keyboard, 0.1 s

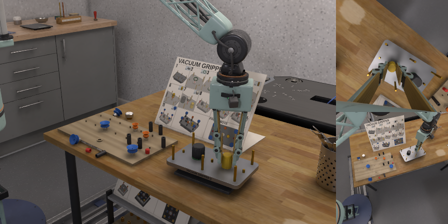R 184 560 1038, 0 100 0, -98 0 22, 30. Base. Camera 650, 0 37 93, 100 0 0

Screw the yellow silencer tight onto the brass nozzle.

> e2 x12
